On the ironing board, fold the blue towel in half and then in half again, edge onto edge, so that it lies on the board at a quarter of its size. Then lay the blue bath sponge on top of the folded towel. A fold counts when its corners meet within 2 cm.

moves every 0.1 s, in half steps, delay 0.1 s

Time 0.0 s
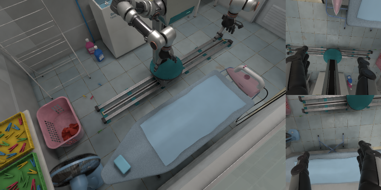C561 R523703421500600500583500556126t500425645i523574647m500574647r477574647e460631474 L629702480500600500417500444126t500576645i523426647m500426647r477426647e678656546

hold
Li500498499r500498499
Li500490495r500490495
Li500486493r500486493
Li500480489r500480489
Li500485491r500485491
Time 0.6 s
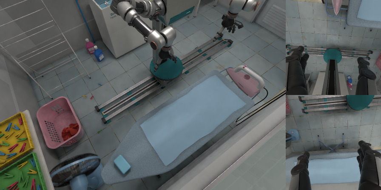C561 R523703421500600500583500556126t500425645i523574647m500574647r477574647e460631474 L629702480500600500417500444126t500576645i523415641m500426647r477415641e678656546

Li500487491r500487491
Li500491493r500491493
hold
hold
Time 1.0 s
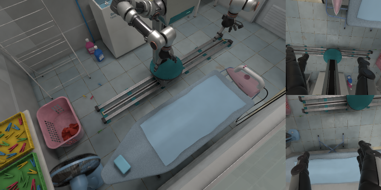C561 R523703421500600500583500556126t500425645i523574647m500574647r477574647e460631474 L629702480500600500417500444126t500576645i523399630m500426647r477399630e678656546

Ri500503499r500503499
Ri500511495r500511495
Ri500517491r500517491
Ri500519489r500519489
Ri500516489r500516489
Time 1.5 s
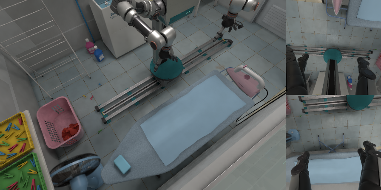C561 R523703421500600500583500556126t500425645i523586641m500574647r477586641e460631474 L629702480500600500417500444126t500576645i523398630m500426647r477398630e678656546

Ri500512491r500512491
Ri500508493r500508493
Ri500505496r500505496
hold
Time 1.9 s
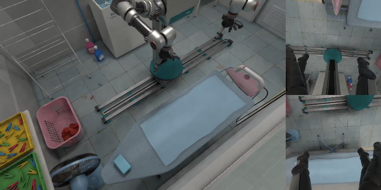C561 R523703421500600500583500556126t500424645i523601630m500574647r477601630e460631474 L629702480500600500417500444126t500576645i523398630m500426647r477398630e678656546

B500497498
B500489492
B500479484
B500469476
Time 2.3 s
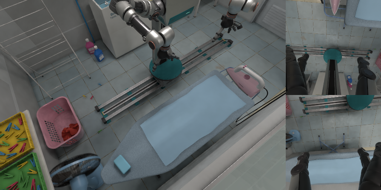C561 R519703420499600500584501554126t500424645i523603629m500574647r477603629e458631474 L626702478500600500416499446126t500576645i523398630m500426647r477398630e676656544

B501459469
B503450463
B504444458
B506440454
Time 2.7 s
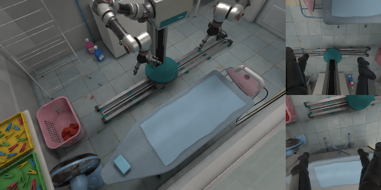C561 R485703413500600500589500545126t500424645i523603629m500574647r477603629e433631473 L597702459500600500411500454126t500576645i523398630m500426647r477398630e657656522

B509437452
B511436451
B513437451
B515440453
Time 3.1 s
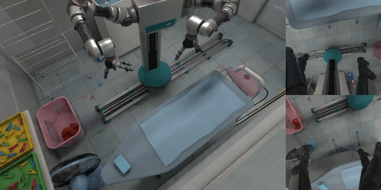C561 R438704405500600500595500532126t500424645i523603629m500574647r477603629e396632473 L556702435500600500405500468126t500576645i523398630m500426647r477398630e625656489

B517444456
B517450460
B515458465
B514467472
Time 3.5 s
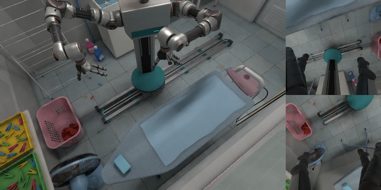C561 R397704402500600500598500519126t500424645i523603629m500574647r477603629e363632475 L518702415500600500402500481126t500576645i523398630m500426647r477398630e592656460

B511476480
B506485487
B503494495
hold
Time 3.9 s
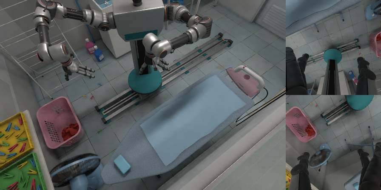C561 R381704401500600500599500513126t500424645i523603629m500574647r477603629e349632477 L502702408500600500401501487126t500576645i523398630m500426647r477398630e576656446

hold
hold
hold
hold
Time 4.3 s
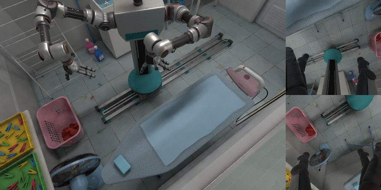C561 R382703402500600500599500514126t500424645i523603629m500574647r477603629e349631477 L503702409500600500401500486126t500576645i523398630m500426647r477398630e576656446

Rt500505500m500495500 L516504484496498499500t500495500m500506500
Rt500511500m500489500 L537510466494496497500t500489500m500511500
Rt500511500m500489500 L555514453492492497500t500489500m500511500
Rt500510499m500489499 L564518440488490496500t500490499m500511499
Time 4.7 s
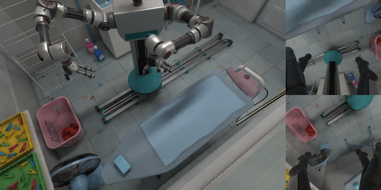C561 R382703402500600500599500514116t500432646i523603629m500565647r477603629e349631477 L508703403501600497401501484116t500568646i523398630m500435647r477398630e577656446

Rt500508499m500489499 L569520432486490496500t500492500m500511500
Rt500507500m500489500 L571520431487490494500t500493500m500511500
Rt500506500m500489500 L573520431487490494500t500494500m500511500
Rt500507500m500494500 L574520429485490494500t500494500m500505500
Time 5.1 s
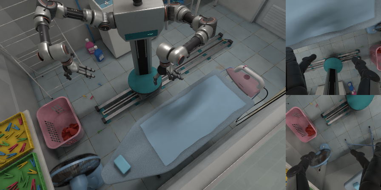C561 R381703402500600500599500514093t500441645i523603629m500552647r477603629e349631477 L524707388505599488403502477093t500559646i523398630m500448647r477398630e583659448

Rt500508500m500496500 L574520429485490494500t500493499m500504500
Rt500509500m500498500 L574522429485490494500t500492499
Rt500504501i500498502m500486500r500498502 L574522427485490494500t500499500i500500499m500508500r500500499
Rt500498500i500500501m500499500r500500501 L574520427484490496500t500489500i500502501m500525497r500502501
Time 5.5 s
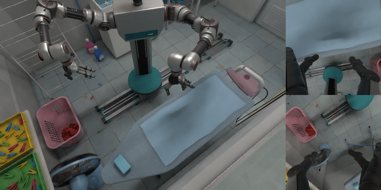C561 R381703402500600500599500514079t500449645i523603629m500546647r477603629e349631477 L540712372510597479405503469080t500551645i523398630m500453647r477398630e587662449

Rt500502499 L574520429484490496500t500498500i500499499m500499500r500499499
Rt500503499 L574520429485490494500t500497499i500498498r500498498
L574520429485490494500i500495495m500487501r500495495
Ri500501499r500501499 L574520427483488494500i500496496r500496496
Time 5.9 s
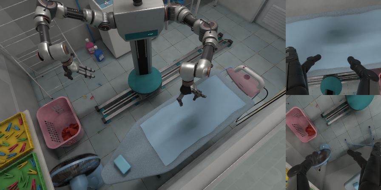C561 R382703402500600500599500514077t500451645i523602630m500545647r477602630e349631477 L557717356515594470408503461073t500548645i523402633m500457647r477402633e587666448

L574522427483488494500i500497498r500497498
L570520428485490494500
Ri500502498r500502498 L565520434487492494500t500500501i500496496r500496496
L556516441487492494500
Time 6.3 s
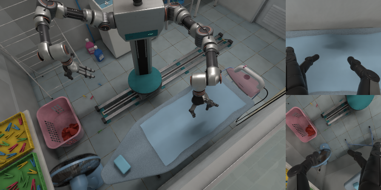C561 R382703401500600500599500513076t500452645i523601631m500546647r477601631e349631477 L574721341522590463411502454076t500547644i523400632m500454647r477400632e581671444

L545512451488492496500
L533508466490496497500
L516504482494498497500
hold
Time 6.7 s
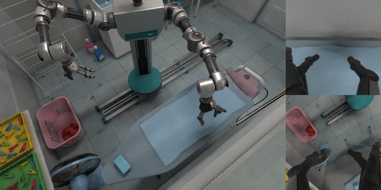C561 R381704401500600500599500514076t500452645i523601631m500546647r477601631e349631477 L583724332525587458413501450076t500548645i523398629m500454647r477398629e570676440

hold
L498500498
hold
hold
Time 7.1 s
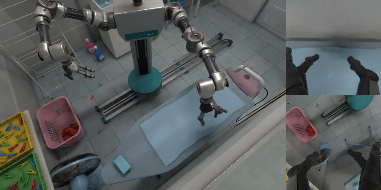C561 R382703402500600500599500514076t500452645i523601631m500546647r477601631e349631477 L583724331526587457414501450076t500548645i523398629m500454647r477398629e568677439

hold
hold
R498498500498498498500
R494494497495498493500
R491492495493496491500
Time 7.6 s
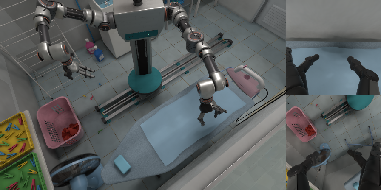C561 R381703401501600500599499514076t500452645i523601631m500546647r477601631e348632477 L583724331526587457414501450076t500548645i523398629m500454647r477398629e568677439

R487492494491494489500
R487490492488494486500
R485488490484492484500
R483488490482490482500
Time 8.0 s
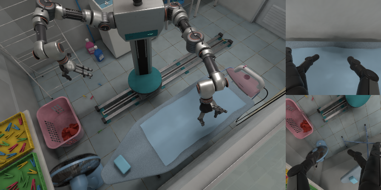C561 R379701400509599493598492518076t500452645i523601631m500546647r477601631e343637481 L583724331526587457414501450076t500548645i523398629m500454647r477398629e568677439

R481486488479490479500
R484486486475488477500
R486486484473484476500
R488484482471484476500e464580526
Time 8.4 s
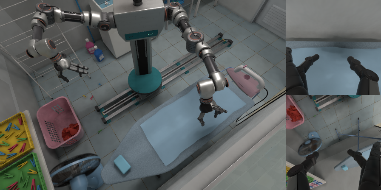C561 R376698397526594478594480529076t500452645i523601631m500546647r477601631e334650488 L583724331526587457414501450076t500548645i523398629m500454647r477398629e568677439

R491484479467484476500e469586522
R495484475463482475500e474598515
R502482472459480473500e482608502
R508478467455480472500
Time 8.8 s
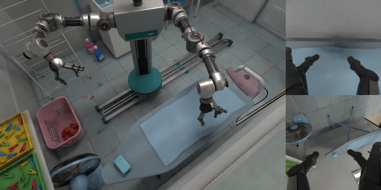C561 R374694392547579461584473547076t500452645i523601631m500546647r477601631e327669492 L583724331526587457414501450076t500548645i523398629m500454647r477398629e568677439

R517476464453482474500e501624480
R527472461451482473500e512620469
R538466458449482475500e526620453
R546464454451482475500e540616439
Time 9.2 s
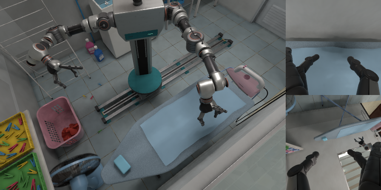C561 R377689385566555448572476565076t500452645i523601631m500546647r477601631e326695489 L583724331526587457414501450076t500548645i523398629m500454647r477398629e568677439

R557468447455484474500e556608425
R570484439465488471500e572600414
R590508427483488472500e585586406
R620536417504486472500e598570400
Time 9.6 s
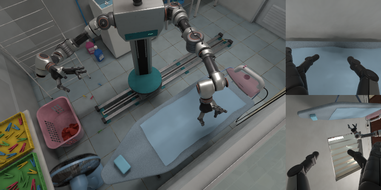C561 R389681374580521444559489580076t500452645i523601631m500546647r477601631e338718473 L583724331526587457414501450076t500548645i523398629m500454647r477398629e568677439

R657560411523484477500e612552396
R694578416540482485500e622530395
R728588435549478494500e630510398
R749586458552476507500e637492405
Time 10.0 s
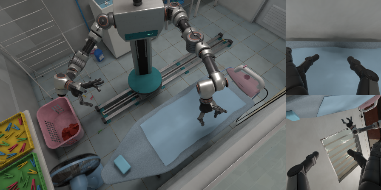C561 R425692354590510458543468584076t500452645i523601631m500546647r477601631e363729449 L583724331526587458414501450076t500548645i523398629m500454647r477398629e568677439

R756576485550478517500e640474413
R753566510545480526500e641458425
R740556531538482533500
R720550547529486540500
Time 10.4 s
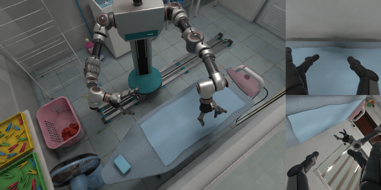C561 R482709350594531482533443575076t500452645i523601631m500546647r477601631e395724430 L583724331526587458414501450076t500548645i523398629m500454647r477398629e568677439

R694546557520490545500
R668542560514496546500
R640538558506500547500
R614532553500504546500
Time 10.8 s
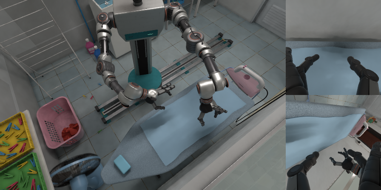C561 R526719362580560498545443569076t500452645i523601631m500546647r477601631e425709422 L583724331526587458414501450076t500548645i523398629m500454647r477398629e568677439

R593526544494508544500
R574518536489510539500e589430516
R557510528485512536500
R544504520484512532500
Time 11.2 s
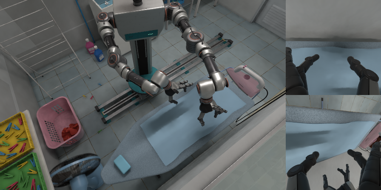C561 R547726373557582492563463568076t500452645i523601631m500546647r477601631e448694424 L583724331526587457414501450076t500548645i523398629m500454647r477398629e568677439

R534498515483512526500
R527494510483510522500
R520492505484510518500
R514492504486508514500
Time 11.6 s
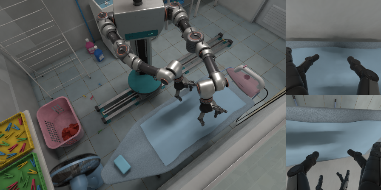C561 R555726376537590477574486566076t500452645i523601631m500546647r477601631e462684430 L583724331526587457414501450076t500548645i523398629m500454647r477398629e568677439

R510492501489506511500
R506494501491504507500
R504496501496502503500
hold
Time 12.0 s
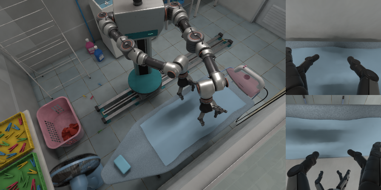C561 R558724376528590467578499562076t500452645i523601631m500546647r477601631e468680434 L583724331526587457414501450076t500548645i523398629m500454647r477398629e568677439

hold
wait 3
R502500502
hold
hold
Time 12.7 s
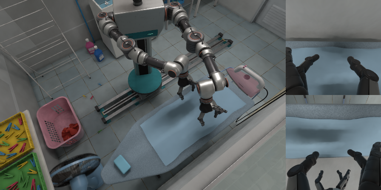C561 R558724376528590466578499562076t500452645i523601631m500546647r477601631e468680434 L583724331526587457414501450076t500548645i523398629m500454647r477398629e568677439

R500504500 L500504500
R500520500 L500520500
R498540500 L500540500
R498560500 L500560500
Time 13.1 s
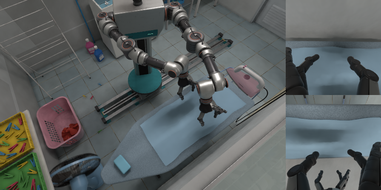C561 R558726376528590466578499562076t500452645i523601631m500546647r477601631e468681434 L583726331526587457414501450076t500548645i523398629m500454647r477398629e569678439

R498572498 L502574500
R498578500 L502578500
R498574502500502500500 L500574500498500500500
R498562500 L500562500
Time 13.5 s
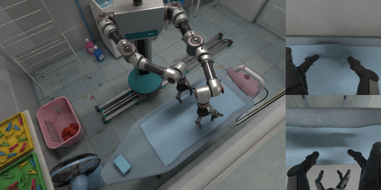C561 R557741376528590466578499562076t500452645i523601631m500546647r477601631e467689433 L583741331526587457414501450076t500548645i523398629m500454647r477398629e570685439

R500546500 L502548500
R500530502 L500530500
R500516502 L498514500
R498506500
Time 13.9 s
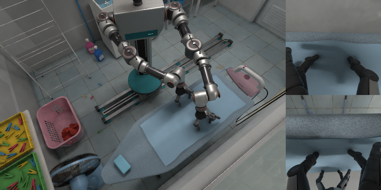C561 R557752376527590466579499562076t500452645i523601631m500546646r477601631e467695434 L583752331526586457414501450076t500547645i523398629m500454647r477398629e569691439

L500506500
Rt500501500
Lt500501500
Lt500501499
L500508500
hold
Lm500501500
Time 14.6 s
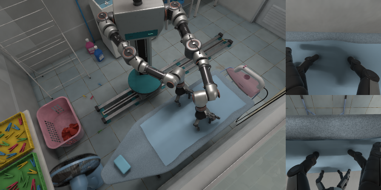C561 R557752376528590466579499561076t500452645i523601631m500546646r477601631e467695434 L583752331526586456414500449076t500548644i523398629m500454647r477398629e569691439

R500506500 L500510500
Rt500501501m500500501
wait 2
Rt500504500i500502498m500495500r500502498 Lt500495501m500505500
L498510500
hold
R500504498 Lt500495500m500501500
R500506498t500504500m500495500
Rt500499500 Lm500501500
Lt500495500
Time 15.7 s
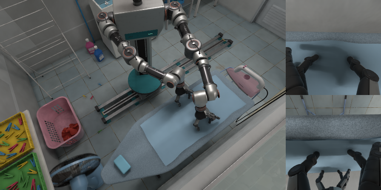C561 R557752376528590466579499561074t500453645i523600631m500545647r477600631e467695434 L583752331526586456414500450075t500546645i523398629m500453646r477398629e568692439

L502512500m500501500
Rm500499500
Rt500513499i500501499m500481498r500501499 Lt500493500i500501501m500512500r500501501
Rt500526496i500498502m500462491r500498502 Lt500479498i500504503m500532496r500504503
Rt500537491i500495504m500448481r500495504 Lt500467493i500506505m500549487r500506505
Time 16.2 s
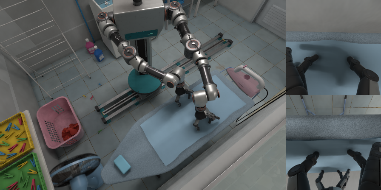C561 R557752376528590466579499561072t500453645i523600631m500543647r477600631e467695434 L583752331526586456414500450075t500546645i523398629m500453646r477398629e568692439

R500506498t500537489i500493505m500456480r500493505 Lt500463490i500506505m500550482r500506505
Rt500532488i500493505m500472486r500493505 L502510500t500464488i500506505m500537482r500506505
Rt500525491i500493505m500482494r500493505 Lt500471489i500507505m500522489r500506505
Rm500481493r500493504 Lt500477491i500507504m500523490r500507505
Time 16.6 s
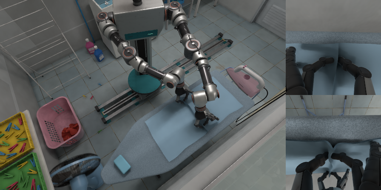C561 R557752376528590466579499562001t500482640i523595636m500501635r477593637e467695434 L583752332526586457414501449004t500517640i523404635m500494637r477403634e568692439

Rt500525489i500493504m500479490r500494504 Lt500478490i500507504m500525488r500507505
Rt500527487i500493504m500477488r500495503 Lt500477489i500507504m500527486
Rt500529485i500493504m500476486r500495503 Lt500476488i500506503r500507504
R501508496i500493504m500475486r500497501 L501512496i500506503m500528485r500507504
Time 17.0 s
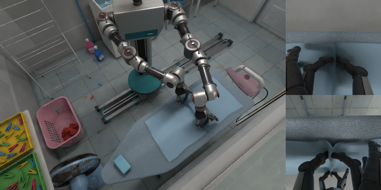C561 R557752377528590466579499561000t500483644i523592637m500501638r477586642e467695434 L583752332527586457414502450002t500514642i523413640m500493639r477406636e567692439

Rt500530484m500474484r500498501 Lt500476487i500505503m500529484r500507504
Ri500493504m500473483r500498501 Lt500476487r500507504
Rr500497501 Li500504502
Rr500498501 Lt500475486m500530483
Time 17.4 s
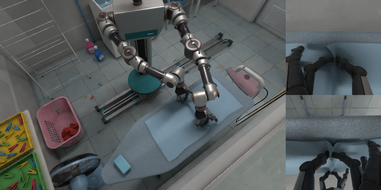C561 R557752377528590466579499561000t500484644i523591638m500501639r477582643e467695434 L583752332527586457414502450002t500513642i523419643m500493640r477408637e568691439

Ri500493504r500498501 Lr500507504
Rr500498501 Li500501501
R501498494e502492500 L499504494e498498500
R501482494r500499500e502476500 L499488494e498480500
R502466496i500493504r500499500e500462500 L499470494e502464500
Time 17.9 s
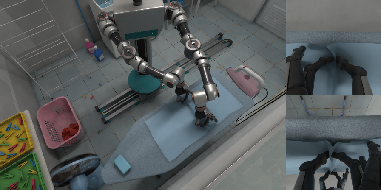C561 R557751376528590466579499561000t500484644i523589639m500501639r477579645e467694434 L583751332527586458414502450001t500513642i523422645m500494640r477410638e568691439

R500454502i500493503e500458500 L500454498t500474486m500530482r500504503e508458501
R499454504i500494503e498460500 L500454502r500504503e508460501
R500466502e500466500 L500466502t500473485m500530481r500505503e502468500
Re500480502 L500486498r500506503e496480499
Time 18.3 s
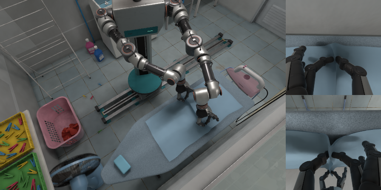C561 R557744376527590466579499561000t500484644i523581643m500501639r477577645e467686433 L583744331526586457414501450001t500513643i523422645m500494640r477415641e568683439

R500500498 Lr500505502
hold
hold
hold
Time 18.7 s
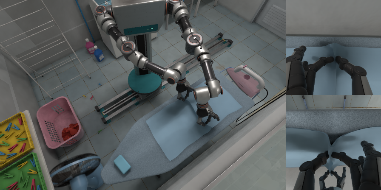C561 R557741376527590466579499562000t500484644i523578645m500501639r477577645e467683434 L583742331526586457414501450001t500513643i523422645m500494641r477422645e568680439

hold
hold
R504478502498500498500 L506480503500500498500
R507454507497500496500 L509456507499500496500
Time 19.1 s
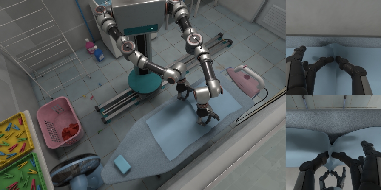C561 R557740376528590466579499561000t500484644i523578645m500501639r477577645e467683434 L583741331526586457414501450001t500513643i523422645m500494641r477422645e568680439

R511434511497498494500 L513432512499502496500
R513422512497498492500 L516418514499502494500
R513412512497500490500 L518410514499502494500
R515408512497500490500 L518406514499502494500
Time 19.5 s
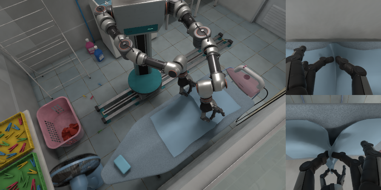C561 R559727378532588464578497562000t500484644i523578645m500501639r477577645e464677431 L586728333529585455413504450001t500513643i523422645m500494641r477422645e578671441

R515406512497500490500 L518404514499502492500
R514406514497500490500 L520404517499502492500
R514406514497498490500 L518406516499502492500
R514406514495498489500 L518406514499502492500
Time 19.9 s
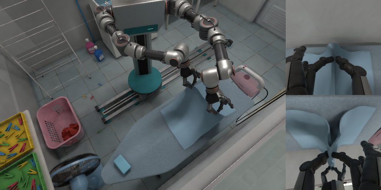C561 R563706381539584462578492562000t500484644i523578645m500502639r477577645e462668430 L590707337533582454413508452001t500513643i523422645m500494641r477422645e584658446

R514408514495500489500 L518406514499502492500
R515408512498500488500 L520406515499502492500m500531480
R517408512498500488500 L518406514499502494500
R515412512495500489500 L516410514499502494500
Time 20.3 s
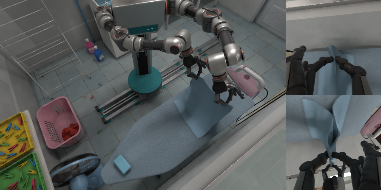C561 R566683384547579460576486563000t500484644i523578645m500502639r477577645e462658431 L595683341538579452413513453001t500513643i523422645m500494641r477422645e587648449

R511424511495500491500 L515426512499500494500
R509442509497500494500 L513442508499500494500
R507460505499500496500 L508460503
R506476501499500496500 L506476503498500498500
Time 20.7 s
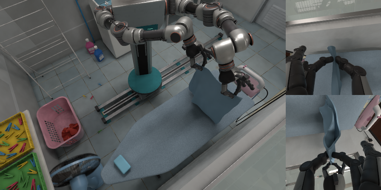C561 R569668386551575458576484563000t500484644i523578645m500502639r477578645e464650434 L598667343541577451413517454001t500513643i523422645m500494641r477422645e586640452

R502490500 L504490501498500498500
R500498500 L502498500
hold
hold
